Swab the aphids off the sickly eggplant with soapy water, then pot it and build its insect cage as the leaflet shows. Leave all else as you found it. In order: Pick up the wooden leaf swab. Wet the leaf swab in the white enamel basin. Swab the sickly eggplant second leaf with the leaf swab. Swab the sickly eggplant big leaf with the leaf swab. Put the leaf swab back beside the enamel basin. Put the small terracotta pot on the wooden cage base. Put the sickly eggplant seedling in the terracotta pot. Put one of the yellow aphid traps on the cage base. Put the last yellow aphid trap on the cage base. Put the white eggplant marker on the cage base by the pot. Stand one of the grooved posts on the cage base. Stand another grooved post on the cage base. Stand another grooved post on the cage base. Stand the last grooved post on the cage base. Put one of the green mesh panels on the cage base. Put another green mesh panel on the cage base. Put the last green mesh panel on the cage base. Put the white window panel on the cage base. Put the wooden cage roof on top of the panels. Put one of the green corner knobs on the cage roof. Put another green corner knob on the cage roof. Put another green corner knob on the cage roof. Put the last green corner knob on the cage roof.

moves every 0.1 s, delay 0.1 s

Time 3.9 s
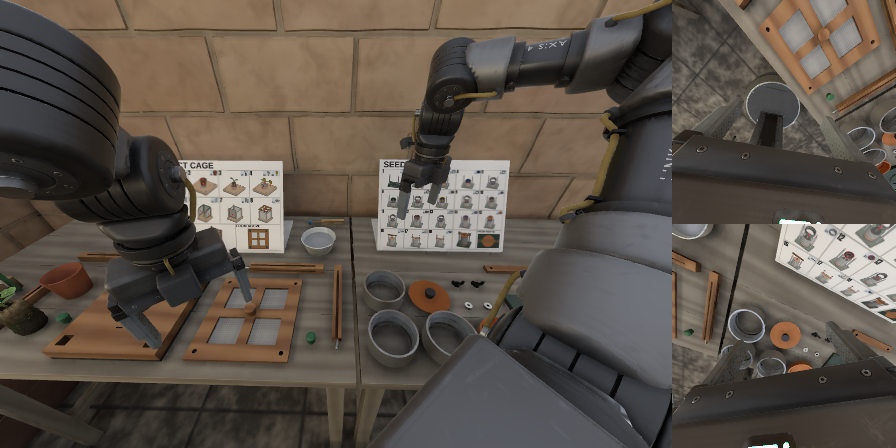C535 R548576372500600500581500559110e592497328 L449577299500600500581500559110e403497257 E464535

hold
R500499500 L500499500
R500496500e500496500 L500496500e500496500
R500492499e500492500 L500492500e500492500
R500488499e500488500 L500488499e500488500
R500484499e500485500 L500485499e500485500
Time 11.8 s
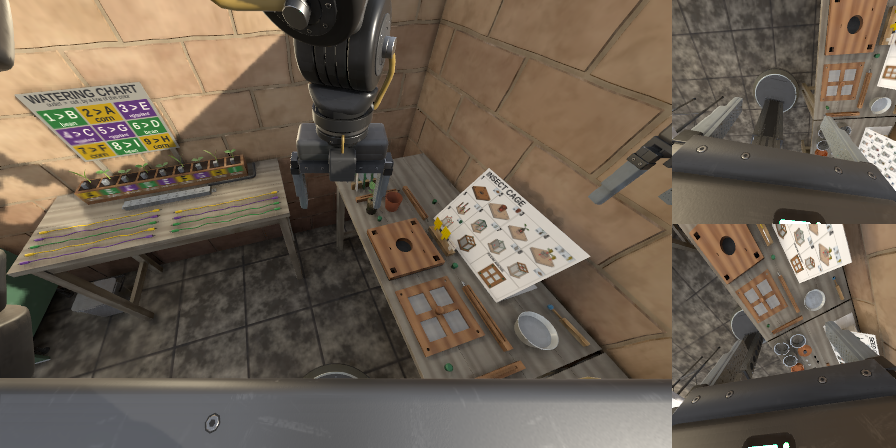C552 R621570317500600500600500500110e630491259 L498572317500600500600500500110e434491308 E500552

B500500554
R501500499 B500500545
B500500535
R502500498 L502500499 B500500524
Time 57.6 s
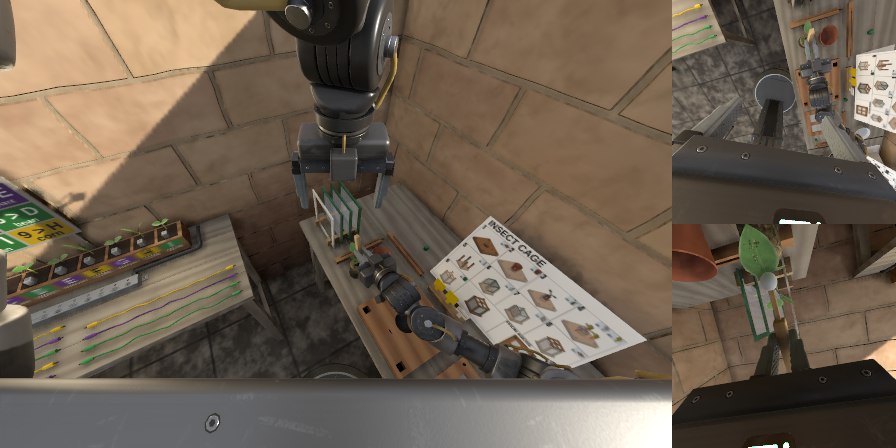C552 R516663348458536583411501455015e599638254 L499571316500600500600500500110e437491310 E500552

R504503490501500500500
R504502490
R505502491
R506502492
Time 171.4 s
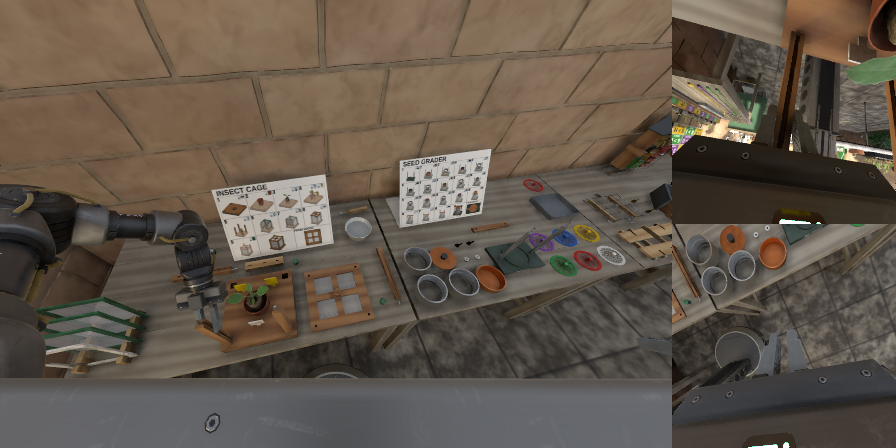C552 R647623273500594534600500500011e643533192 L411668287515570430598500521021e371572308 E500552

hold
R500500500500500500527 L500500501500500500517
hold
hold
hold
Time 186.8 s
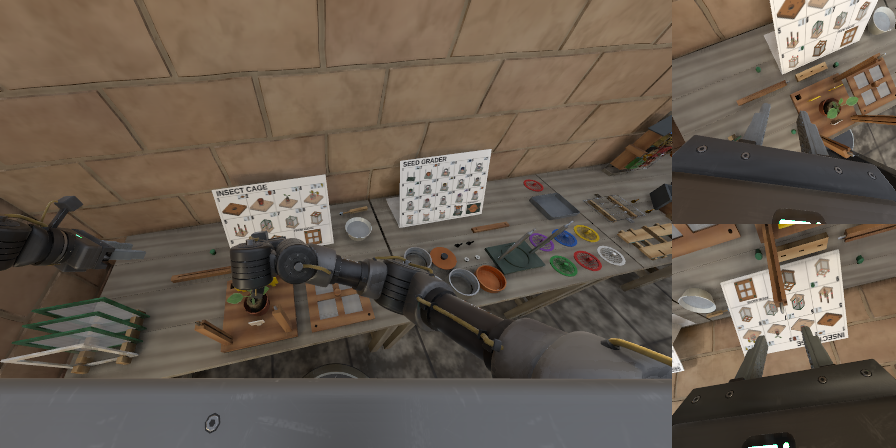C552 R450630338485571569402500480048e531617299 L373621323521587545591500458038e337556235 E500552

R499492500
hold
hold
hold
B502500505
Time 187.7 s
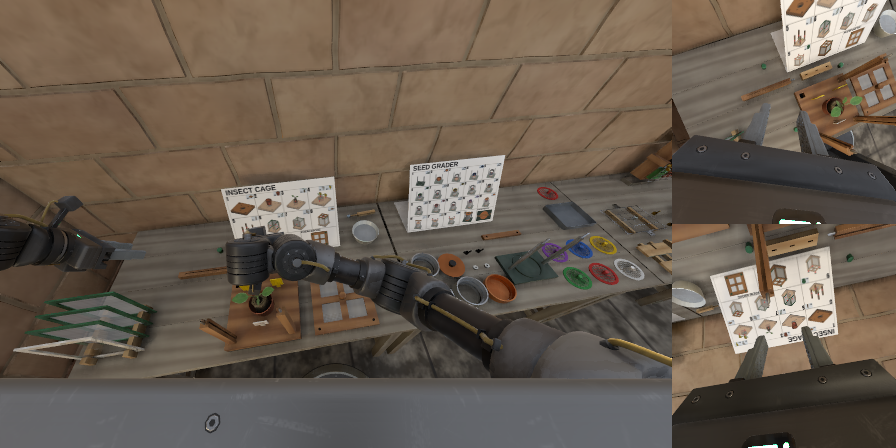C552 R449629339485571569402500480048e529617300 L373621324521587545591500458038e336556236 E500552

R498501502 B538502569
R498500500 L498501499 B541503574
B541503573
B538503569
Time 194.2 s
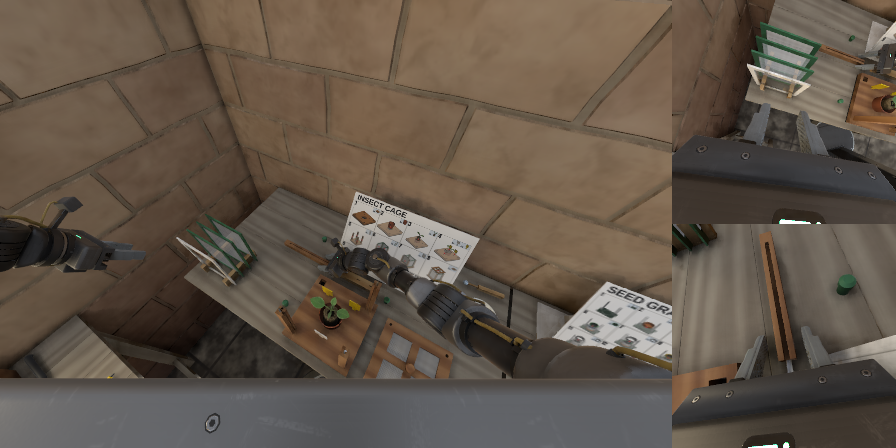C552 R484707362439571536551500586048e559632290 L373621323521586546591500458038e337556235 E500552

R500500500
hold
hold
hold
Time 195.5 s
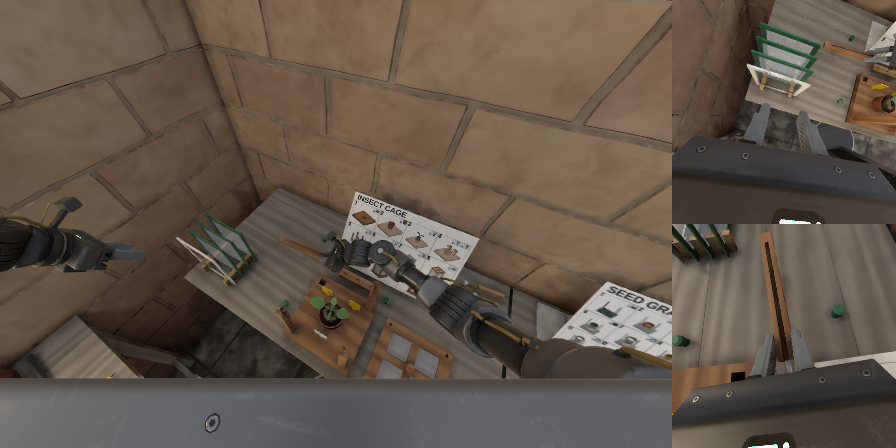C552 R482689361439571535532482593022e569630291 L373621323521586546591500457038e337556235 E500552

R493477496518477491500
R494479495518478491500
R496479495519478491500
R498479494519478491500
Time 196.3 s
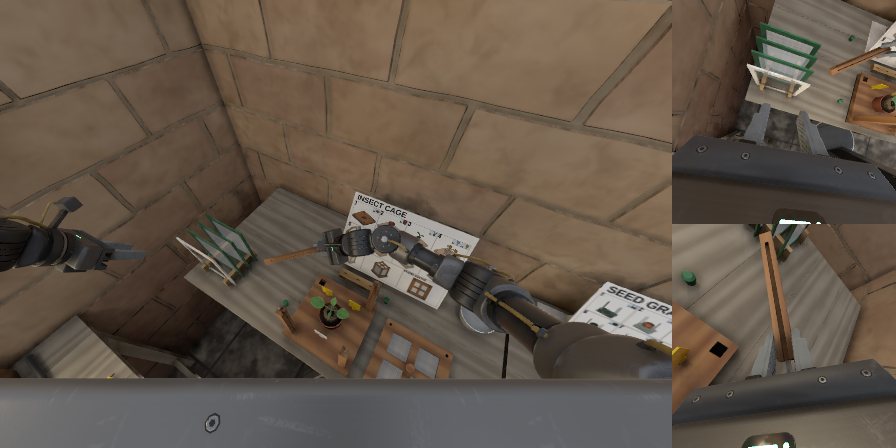C552 R479672356436570532469438572022e578620302 L373621323521586546591500458038e337556235 E500552

R500482493519478491500
R500482492519478490500
R500483491519479490500
R500483490519479491500
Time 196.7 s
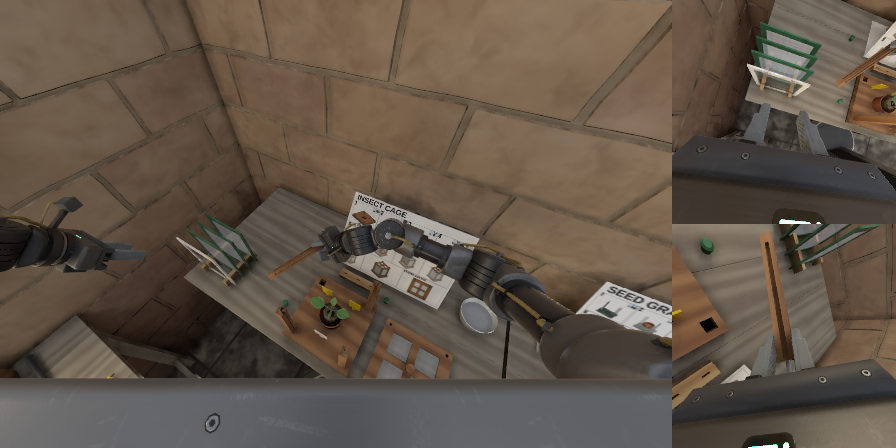C552 R479665354436570532441429539022e582614306 L373621323521586546591500458038e337556235 E500552

R501483490519479491500
R502485490519479490500
R502485490519478490500
R502485491519478490500
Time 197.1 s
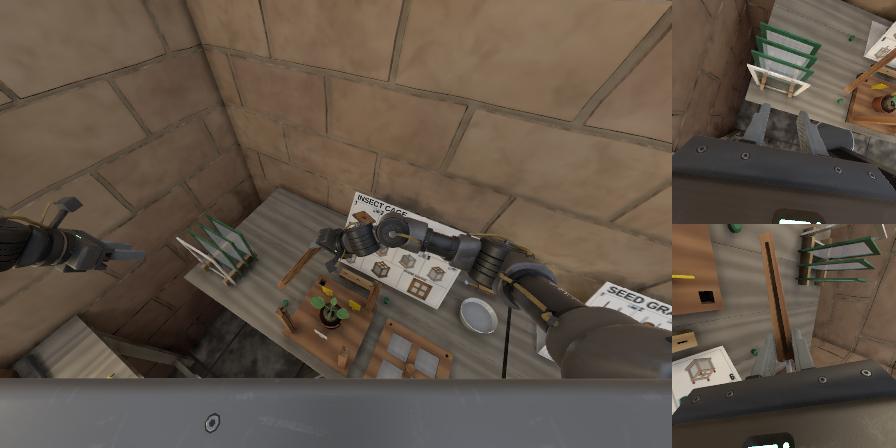C552 R479659349436570532426433499022e585608311 L373621323521586546591500458038e337556235 E500552

R503485491519479490500
R503486490520480490500
R503487490520479490500e506482510
R504487490519479490500
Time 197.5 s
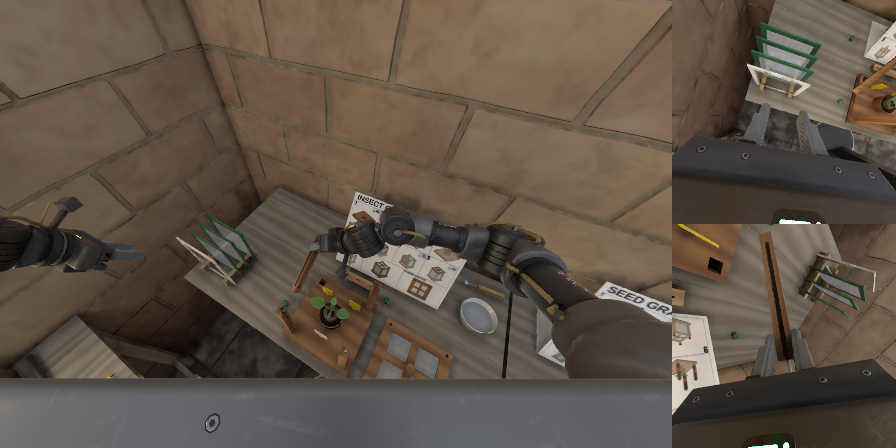C552 R481653345437570533423451459022e588601314 L373622323521586546591500458038e337556235 E500552

R505487490519479490500
R505489489519479490500
R505491490519480490500
R505497491517482491500
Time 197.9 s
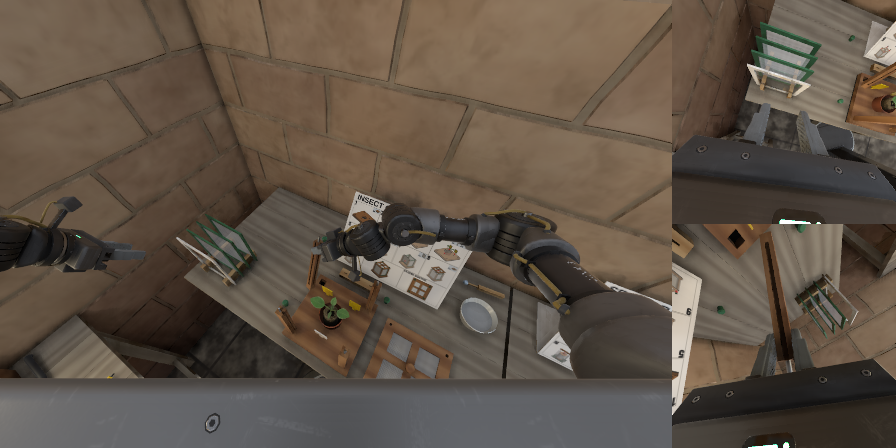C552 R482648341438571533436478427022e590595317 L373621323521586546591500457038e337556235 E500552

R504504492515485492500
R503508494510490495500
R501508496505494497500
R501505498
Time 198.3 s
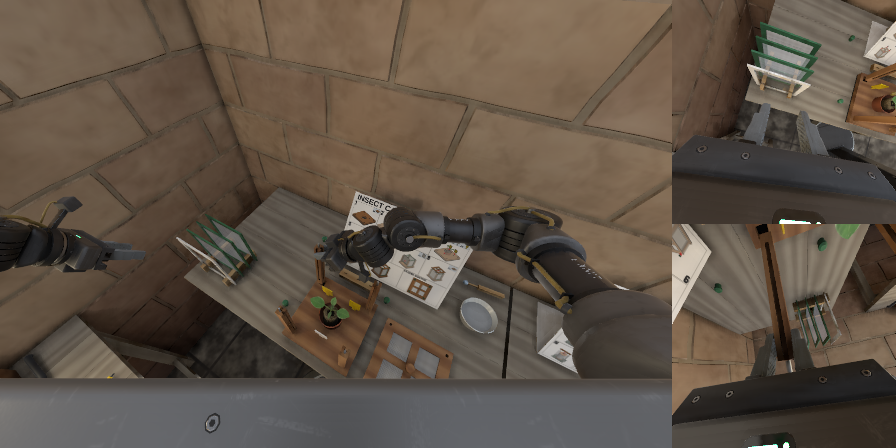C552 R484649338438570535449498414022e592595317 L373621323521586546591500458038e337556235 E500552

R500502499501499500500
hold
R500500500
hold
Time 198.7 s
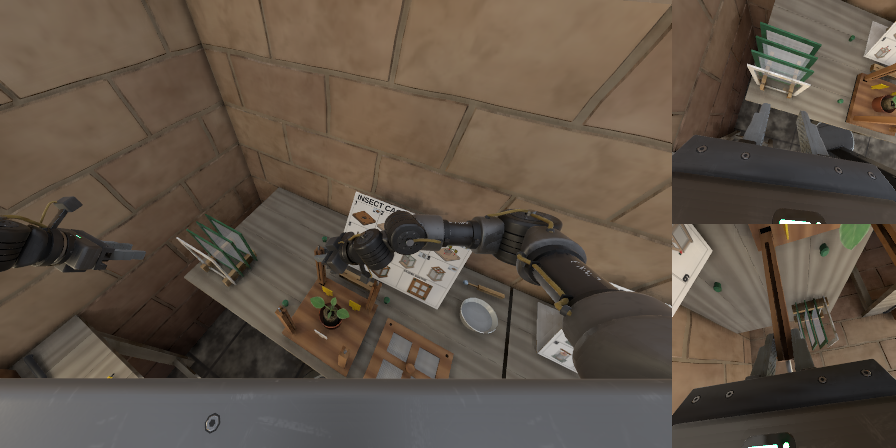C552 R484650338438570535451499413022e592596316 L373621323521586546591500458038e337556235 E500552

hold
R500501500
R500503499
R500504499
R501504499
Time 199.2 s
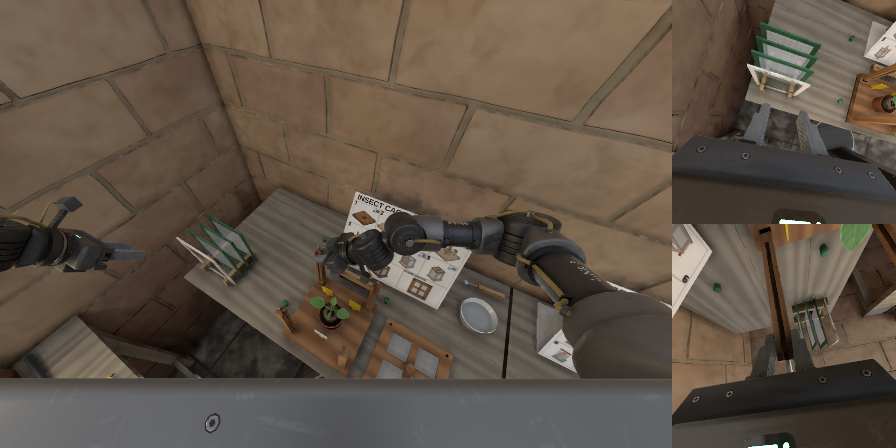C552 R484651338438570535451499413022e592596316 L373621323521586546591500458038e337556235 E500552

R501504500500501500500
R501504500
R500503500
R500502500
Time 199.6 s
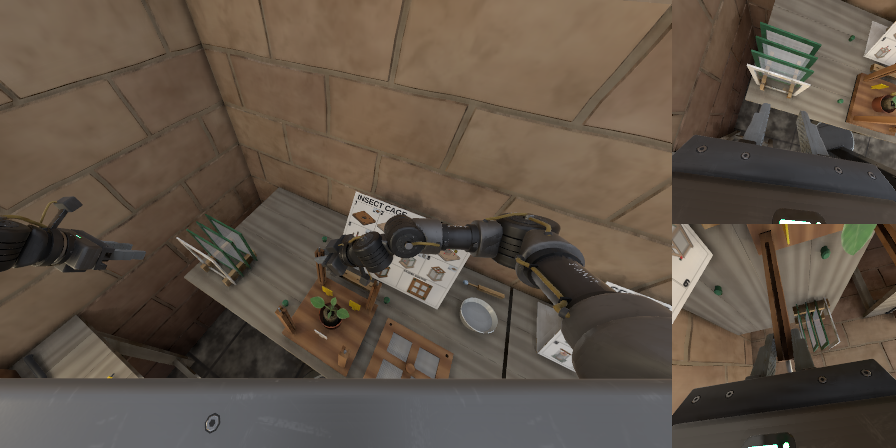C552 R484653338438570535450499413022e592598315 L373621323521586546591500458038e337556235 E500552

R500502500
R500502500
R500503500
R500504499
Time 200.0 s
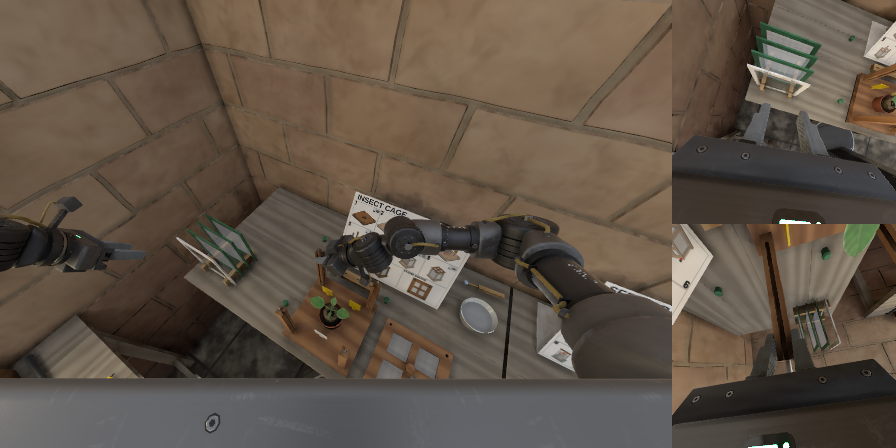C552 R484654338438571535450499413022e592598315 L373621323521586546591500458038e337556235 E500552

R500505499
R500505500
R500505500500500500500
R500504500
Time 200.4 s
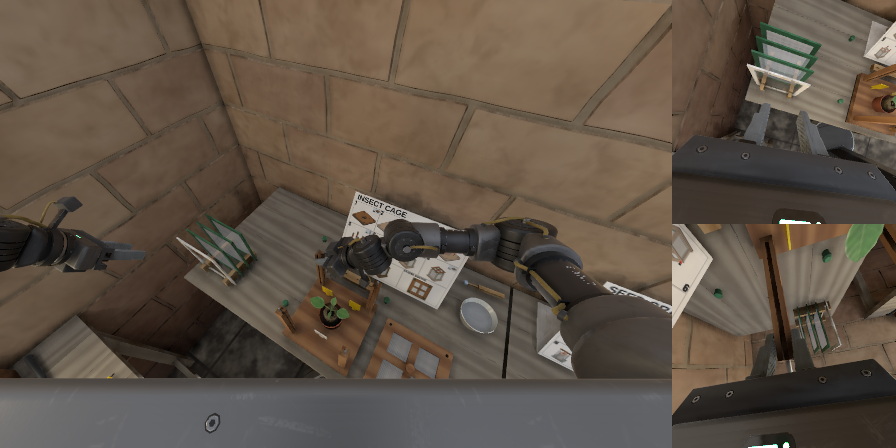C552 R484656338438571535450500413022e592600314 L373621323521586546591500458038e337556235 E500552

R500504500
R501504501
R501505500
R501505500
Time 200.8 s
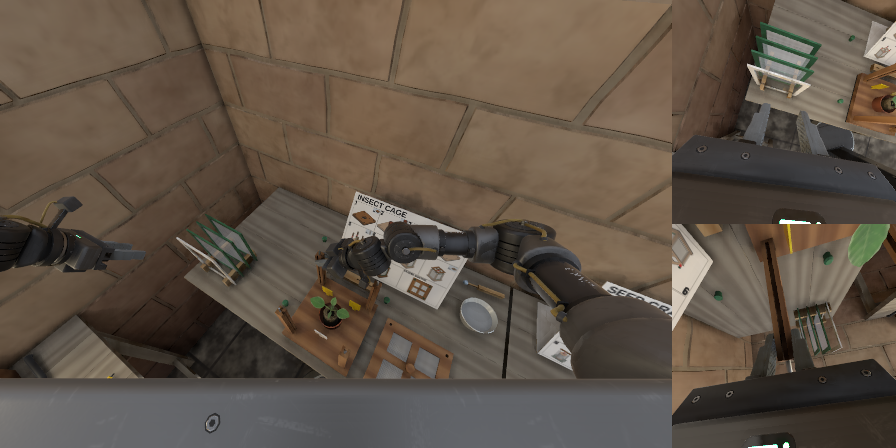C552 R484658338438570535450499413022e592601313 L373621323521586546591500458038e337556235 E500552

hold
hold
hold
R500501500500500500517 L500500500500500500484
hold
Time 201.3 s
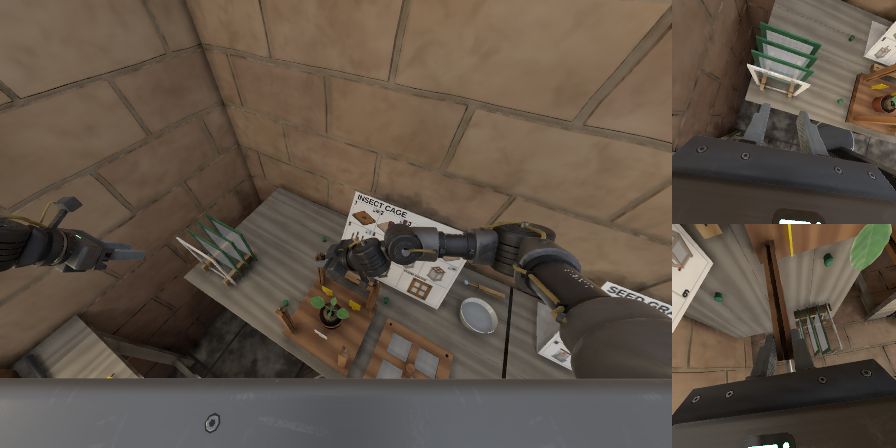C552 R484659338438570535450499413022e592601313 L373621323521586546591500457038e337556235 E500552

hold
hold
hold
hold
R503495499 L502496502500501501500
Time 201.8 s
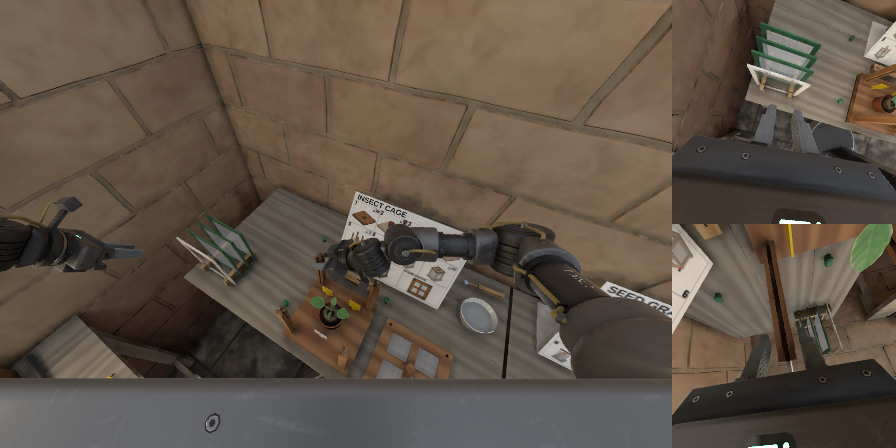C552 R484659338438570535450499413039e592601313 L373621323521586546591500458022e337556235 E500552

R507487497 L504489507500503503500
R512478494 L509488516500508507500
R515472491 L515495525500515513500
R522469491 L518503530499520518500
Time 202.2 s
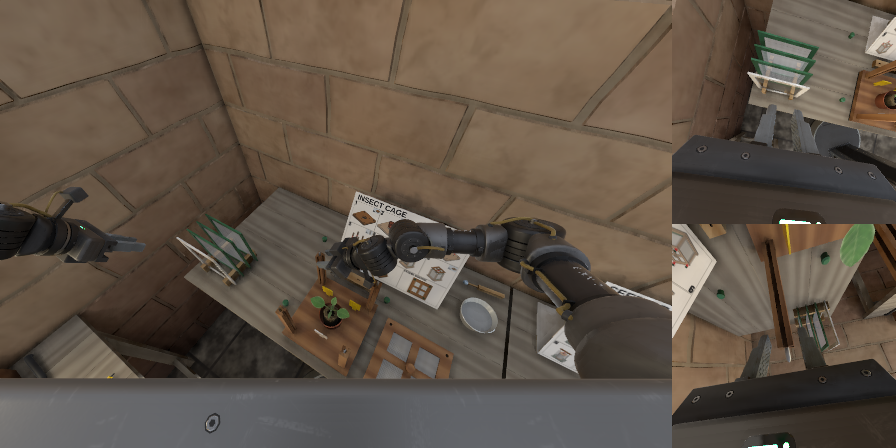C552 R488651336438570535450500413039e596597314 L376618329518588544585509448022e337553245 E500552

R529468493 L517509531499522520500
R538471497 L514512529498522519500
R546475501e543470488 L514512527498523519500
R552481505 L514512525497523518500
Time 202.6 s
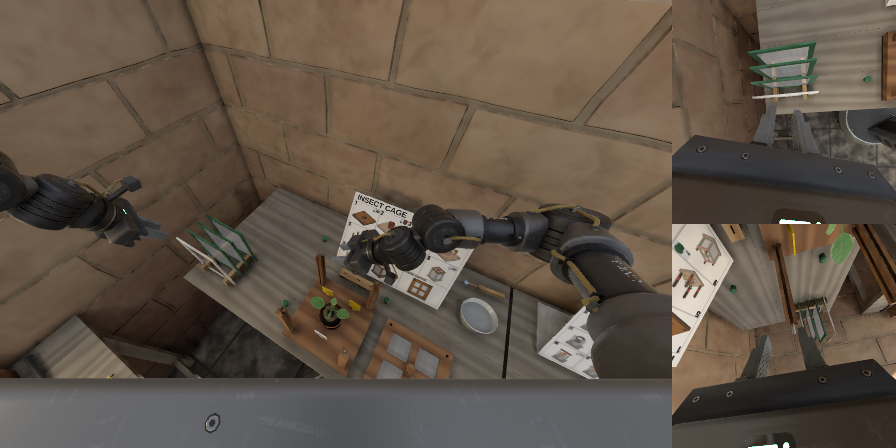C552 R503639334438570535450500414039e610586312 L383623341506593537559527424022e342547268 E500552

R555485509 L515514526496523518500e524489554
R555488510 L515516527495523517500e528491553
R555489509 L515516529495524517500e531493551
R555490505 L513517527494524517500
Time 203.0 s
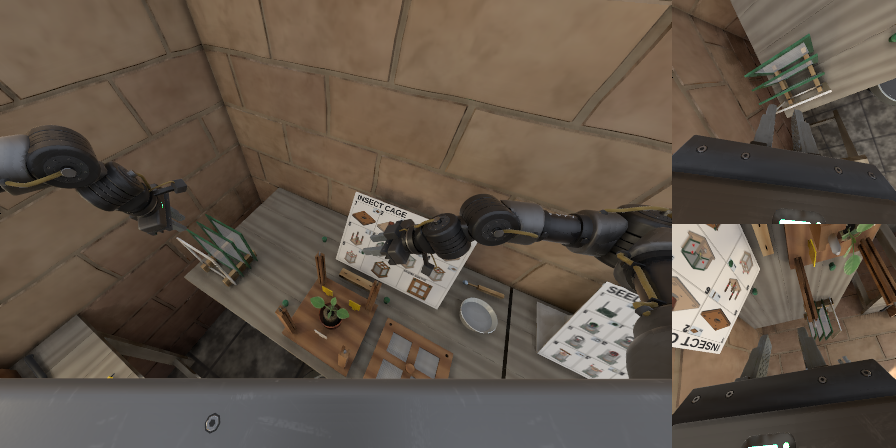C552 R525634338438570535450499413039e629577299 L388629353495595531522531408022e353543290 E500552

R555490501 L513516526493524516500
R556490496 L513517525492524516500
R556491491 L514517525492524515500
R555493487 L513520524491523515500
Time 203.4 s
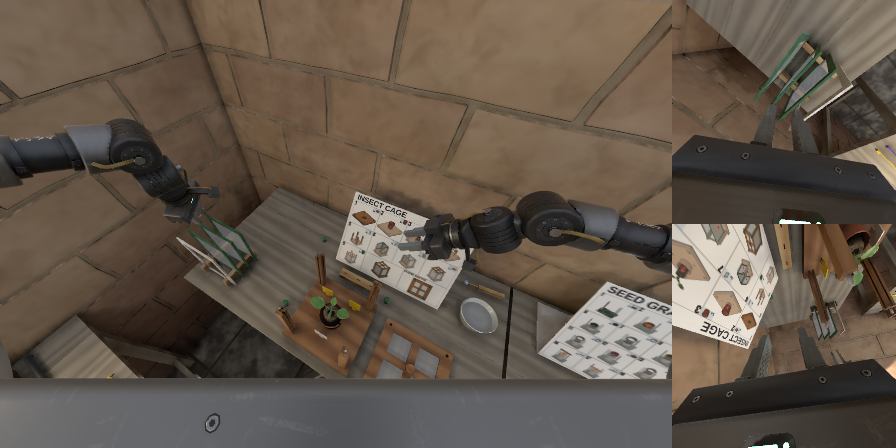C552 R551629336438570535450500413039e644569281 L395637365481595523478519404022e368544308 E500552

R554493485 L511522524490523514500
R552493484 L508524521491521512500
R552493482 L504525517494516509500
R552492482 L500522511496510506500e523511514
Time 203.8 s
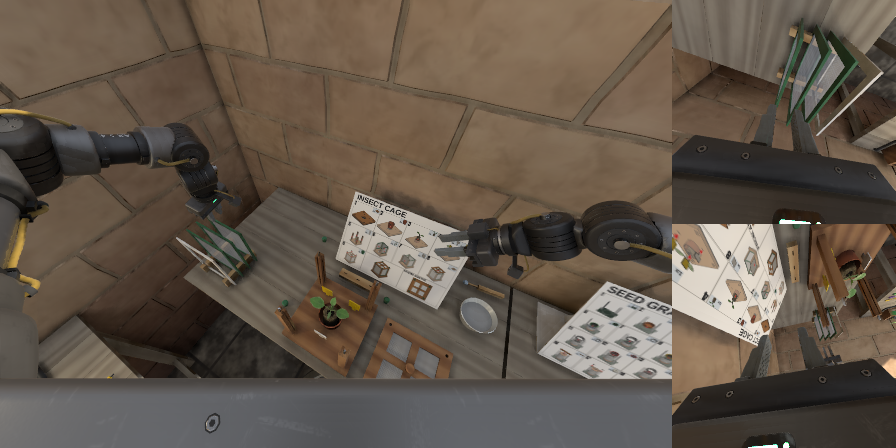C552 R570627330438570535450500413039e653561260 L397646372472594518453504412022e384549319 E500552

R552492485 L498516506
R553492488 L498508503
R555492491 L498504500500500500500
R556491494
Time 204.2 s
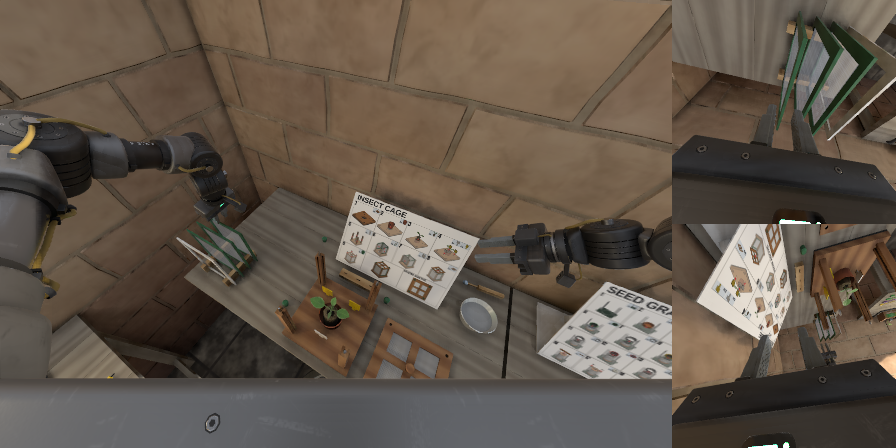C552 R595623324438570535450500413039e656554244 L397651374471594518450501413022e388551322 E500552

R556492495
R548493496 L500500500
R538495497
R525497498
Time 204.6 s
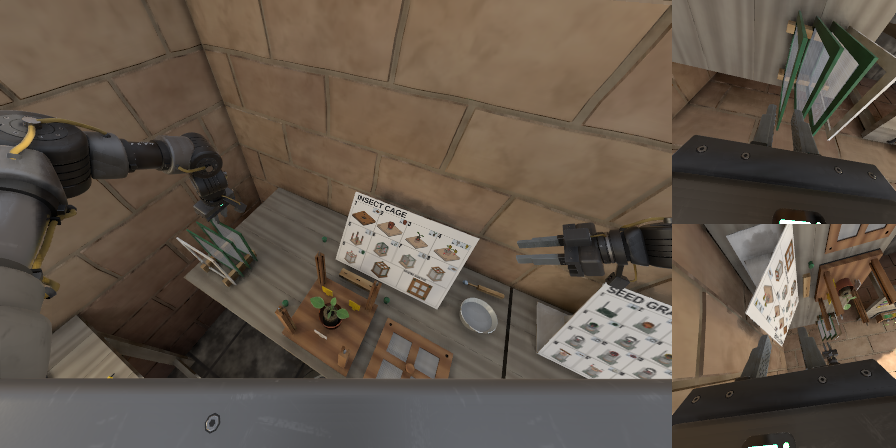C552 R612621323438570535450499413039e656551237 L397651374471594518450501413022e387551322 E500552

R515499499e499503499
R508500500
hold
hold
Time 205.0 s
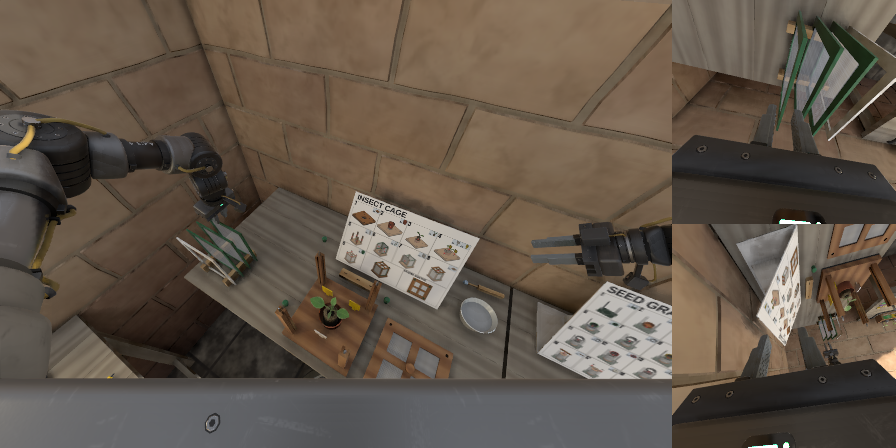C552 R617620323438570535450499413039e656551236 L397651374471594518450501413022e387551321 E500552

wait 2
Re501500500 L498510500e497510499
L495520500501500500500e494520496
L494527500
L494526502
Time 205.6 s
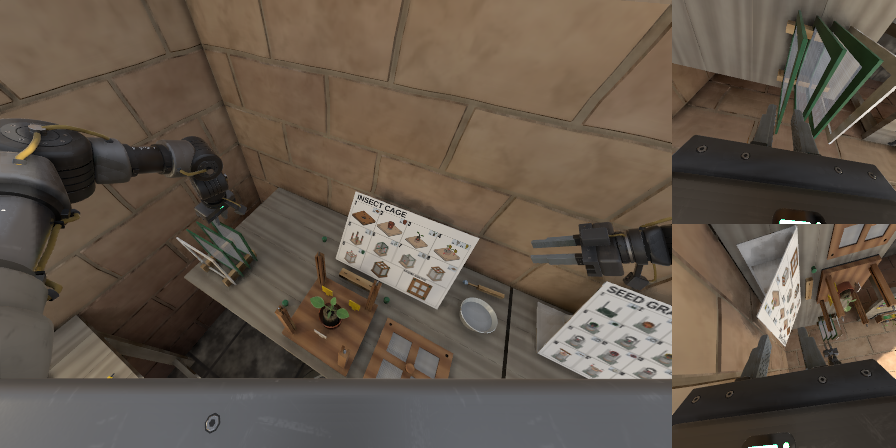C552 R617621323438570535450499413039e656551236 L395657374471594518450501413022e386558321 E500552

L497521502
L499513501
L500505500
hold
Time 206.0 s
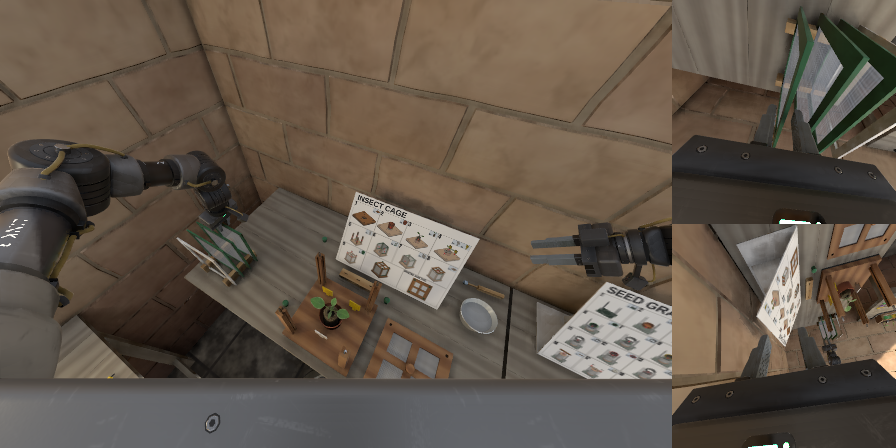C552 R617621323438570535450499413039e656551236 L395664375471594518450501413022e388562321 E500552

hold
hold
hold
L500500500500500500478
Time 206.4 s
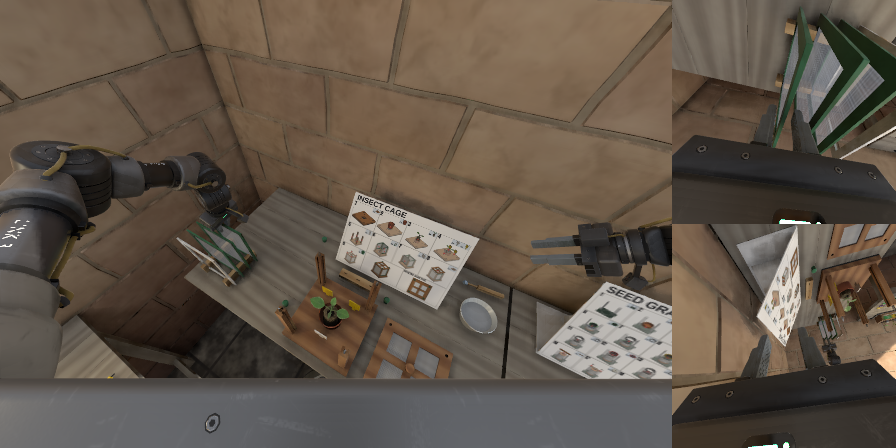C552 R617621323438570535450499413039e657551236 L395664375471594518450501413022e388562321 E500552

hold
hold
hold
hold
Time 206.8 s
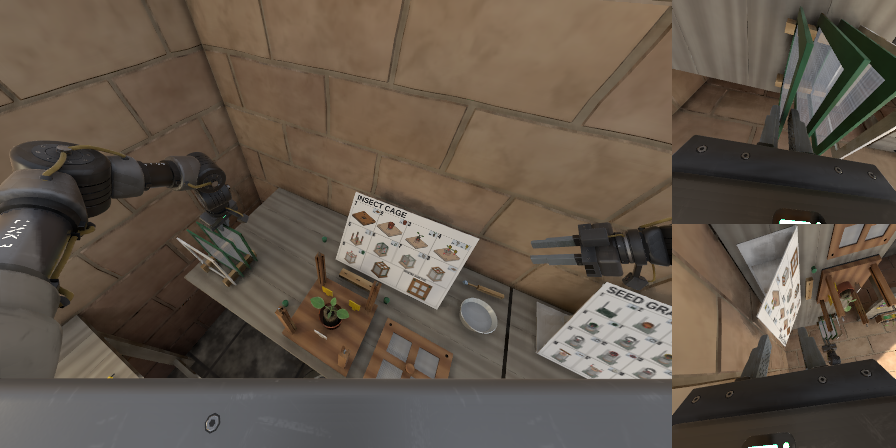C552 R617621323438570535450499413039e656551236 L395664375471594519450502413005e388562321 E500552

hold
L500495500
L499487500
L500477500
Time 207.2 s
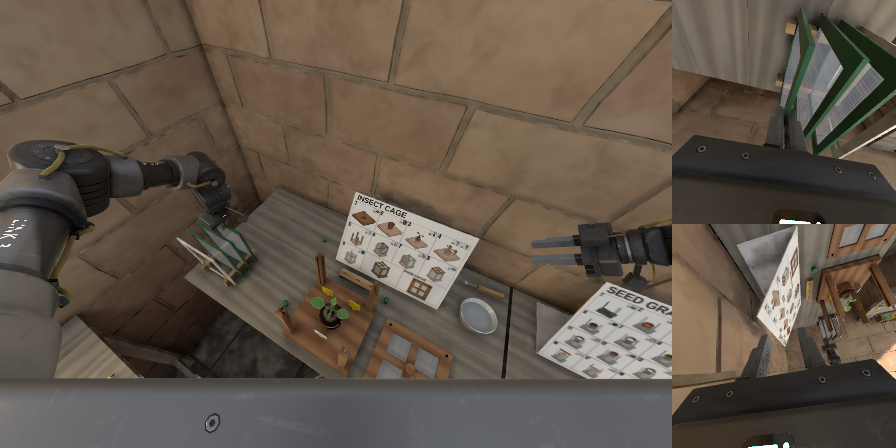C552 R617621323438570535450499413039e656551236 L395661375471594519450502413004e387561321 E500552

L501471500
L504464499
L507458497
L513453494500501500500e496469497
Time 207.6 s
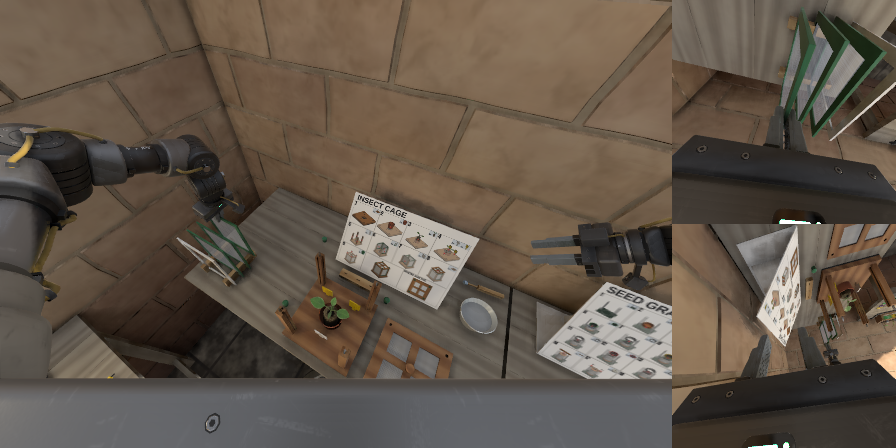C552 R617621323438570535450499413039e657551236 L396647374471594519450502414004e385552320 E500552

L520450492500504500500e499465497
L525451490500512500500
L527455490499521500500e496464492
L526461491499527500500e496463490
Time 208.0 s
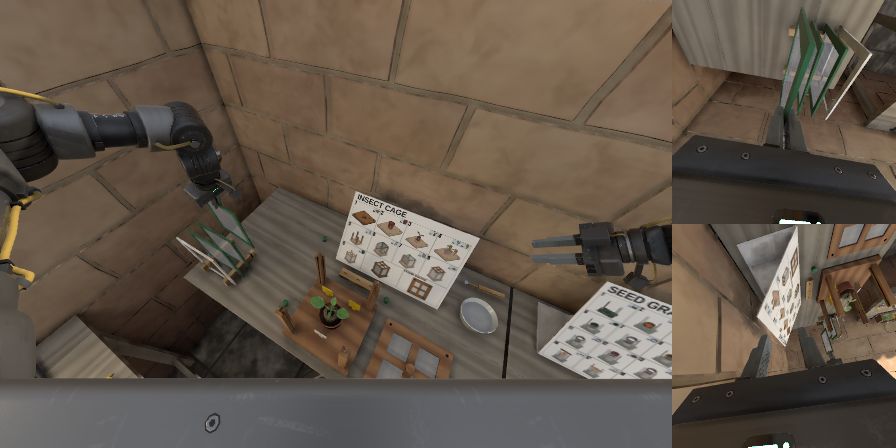C552 R617620323438570535450499413039e656551236 L405627371474594523437502423004e383537317 E500552

L525466492499530500500e493468488
L525470491499531500500e492476488
L528473491500531500500e492481489
L530476489500531500500e494484490
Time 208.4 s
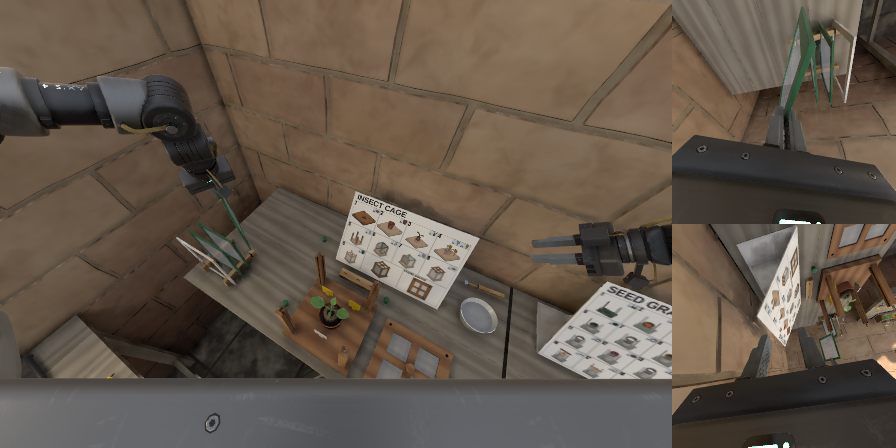C552 R617620323438570535450499413039e657551236 L416614367486594532410501457004e380526313 E500552

L532478488500530499500e495486491
L533479487499530499500
L534479487500530500500
L534480486500531500500e499495497
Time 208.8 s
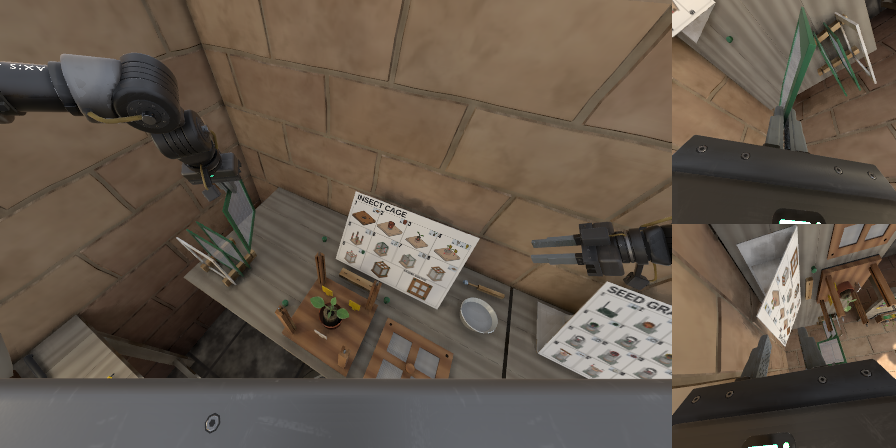C552 R617620323438570535450499413039e656551236 L429605362501594534400501498004e379521310 E500552

L534483485500531500500e499496498
L534486484499531500500
L535487484500531500500
L536489485500531499500
